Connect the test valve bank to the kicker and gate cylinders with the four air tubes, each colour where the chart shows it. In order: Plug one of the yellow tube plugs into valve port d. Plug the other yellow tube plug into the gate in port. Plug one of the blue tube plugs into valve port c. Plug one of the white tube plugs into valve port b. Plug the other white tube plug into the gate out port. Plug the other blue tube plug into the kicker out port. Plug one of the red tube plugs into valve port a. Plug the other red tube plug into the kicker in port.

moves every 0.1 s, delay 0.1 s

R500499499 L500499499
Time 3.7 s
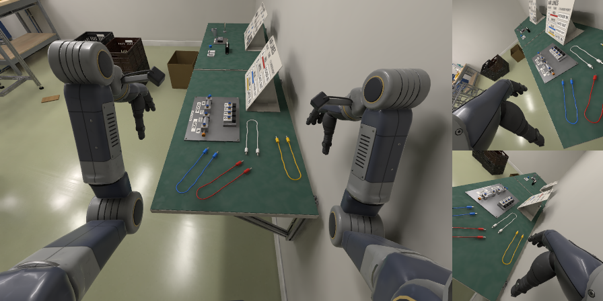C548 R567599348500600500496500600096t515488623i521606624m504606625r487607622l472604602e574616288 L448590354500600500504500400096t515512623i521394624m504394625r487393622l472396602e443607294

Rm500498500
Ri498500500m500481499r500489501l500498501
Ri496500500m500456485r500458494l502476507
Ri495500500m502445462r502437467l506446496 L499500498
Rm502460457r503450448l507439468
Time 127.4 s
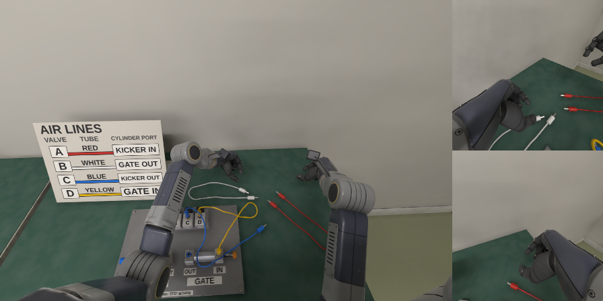C548 R568637343462583542571497571014t515526624i515567626m506544574r490540566l479539559e551638238 L515655351548584476458499409012t515473625i515435626m506456574r490459566l479461559e458630267

R514504504499505504500 L507526496500503497500
R507502501 L504520497500502498500
L502514498500501498500
L500506499
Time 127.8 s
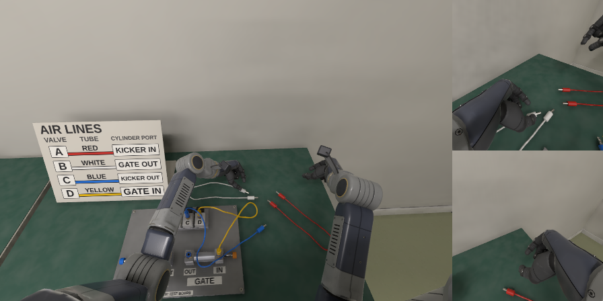C548 R572638345461582543574500568014t515526624i515567626m506544574r490540566l479539559e551638241 L517665351551582474454500411012t515473625i515435626m506456574r490459566l479461559e458630266

R499499499
L499499499
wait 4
L500498499
hold
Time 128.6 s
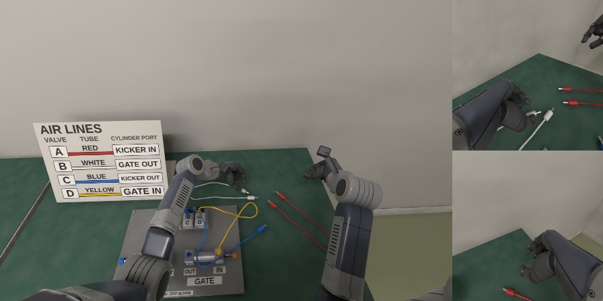C548 R572638345461582543574500568014t515526624i515567626m506544574r490540566l479539559e551638241 L517665351551582474455500411012t515473625i515435626m506456574r490459566l479461559e458630266

hold
hold
L499501498
L500503498
L500505498
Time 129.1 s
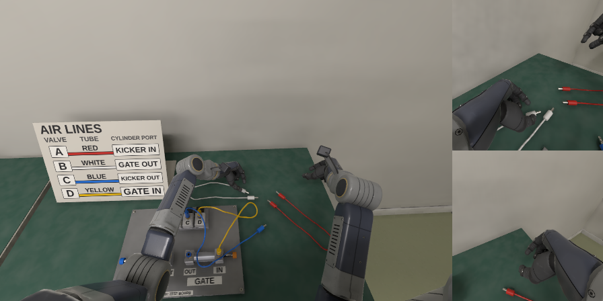C548 R572638345461582543574500568014t515526624i515567626m506544574r490540566l479539559e551638241 L518666350551582474455500411012t515473625i515435626m506456574r490459566l479461559e458630266

L500505498
L499506498
L499505499
L500505499
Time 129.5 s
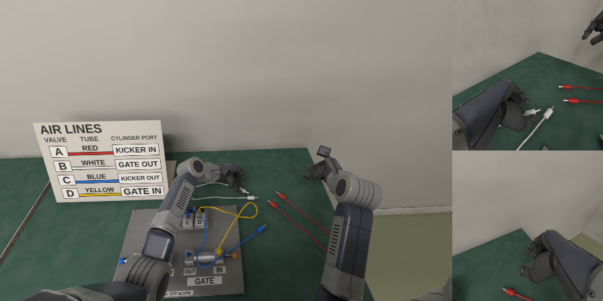C548 R572638345461582543574500568014t515526624i515567626m506544574r490540566l479539559e551638241 L518669350551582474454500411012t515473625i515435626m506456574r490459566l479461559e458630266

L500505499
L500505499
L499505499
L499504499
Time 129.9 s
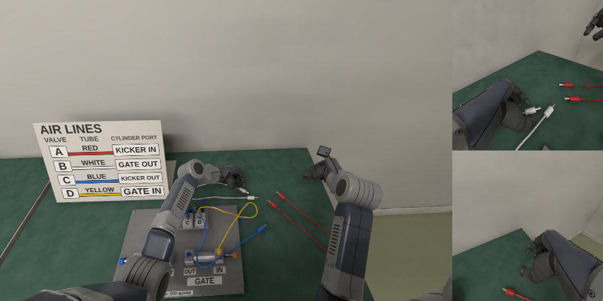C548 R572638345461582543574500568014t515526624i515567626m506544574r490540566l479539559e551638241 L518671350551582474454500411012t515473625i515435626m506456574r490459566l479461559e458630266

L499503499
L500503499
L500502499
L500501499
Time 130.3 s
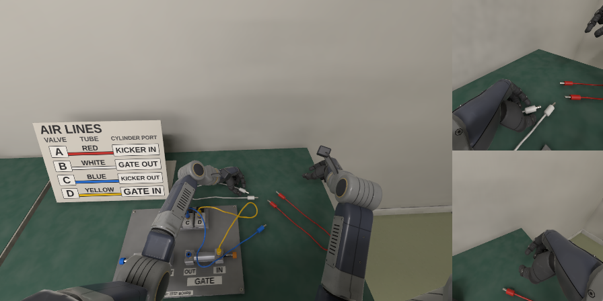C548 R572638345461582543574500568014t515526624i515567626m506544574r490540566l479539559e551638241 L518673350551582474455500411012t515473625i515435626m506456574r490459566l479461559e458630266

L499501499
L499502499
L500502499
L500499499
Lt499499500
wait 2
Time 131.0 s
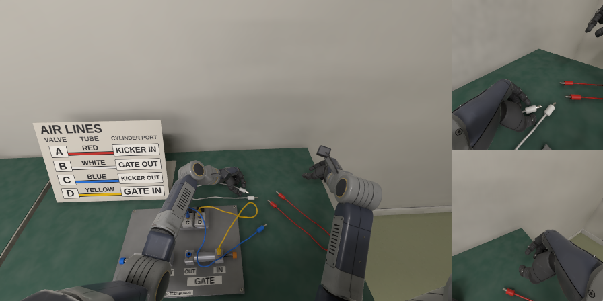C548 R572638345461582543574500568014t515526624i515567626m506544574r490540566l479539559e551638241 L518672350551582474454500411012t515473625i515435626m506456574r490459566l479461559e458630266

Lt500499499
hold
Lt500494500i501506500
Lt500496500
Lt500496500i501506500
Lt499496500i500506500
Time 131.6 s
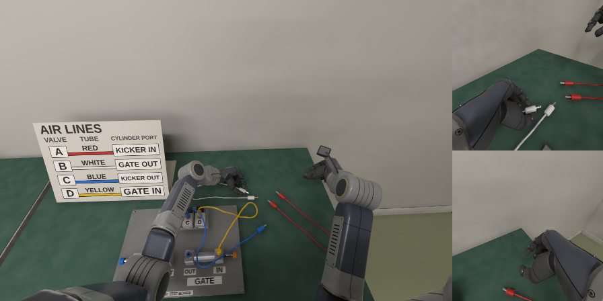C548 R572638345461582543574500568014t515526624i515567626m506544574r490540566l479539559e551638241 L518673350551582474454500411005t515468624i516440626m506456574r490459566l479461559e458630266

Li500506500
Lt500499500i500503499
L500501498t500495498i501507497m500500499r500500499l500500499
Lt501493497i501508496m500500497r500500497l501500497
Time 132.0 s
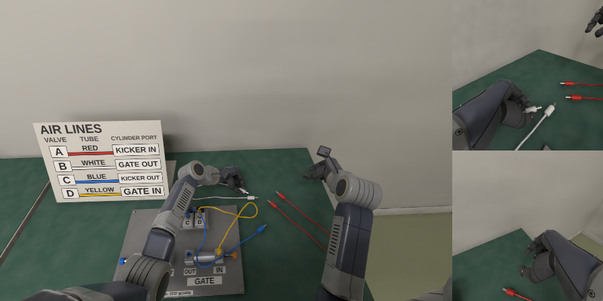C548 R572638345461582543574500568014t515526624i515567626m506544574r490540566l479539559e551638241 L518672350551582474455500411003t515467625i516442626m506456574r490459566l479461559e458630266

Lt501491497i501508497
Lt501492498i501508498m500500497r500500497l501500497
Lm500500497r500500497l500500498
Lm500500497l500500498
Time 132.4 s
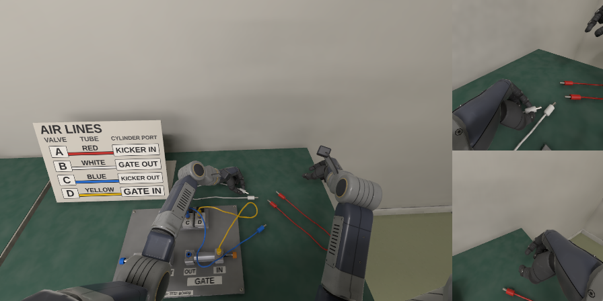C548 R572638345461582543574500568014t515526624i515567626m506544574r490540566l479539559e551638241 L518673350551582474455500411002t515467624i516443626m506456571r490460562l479461556e458630266

Lm500500497r500500497l500500498
hold
Lm500500497r499499498l500499498
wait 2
Lm500499498r500499499l500499499
